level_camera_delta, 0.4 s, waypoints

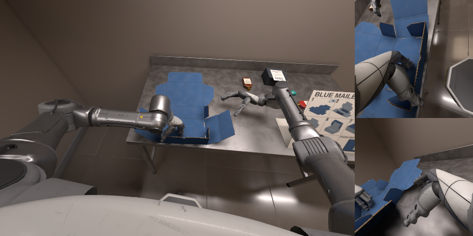R 294 599 514, -80 52 -31, -41 -9 91, 104, tips 9 -10 133, 25 112 135, 6 113 136, -11 113 131. L -26 637 333, -24 93 -29, -75 -37 -54, 102, tips 9 7 133, 25 -111 135, 6 -112 135, -12 -114 131. Base. Camera 678, 0 81 58, 100 0 0

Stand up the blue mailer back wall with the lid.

R494531539488530509499t500500500i500501500m500501500r500500500 L498510499495501503502t500498501i500498499m501478496r501500500 B500500500
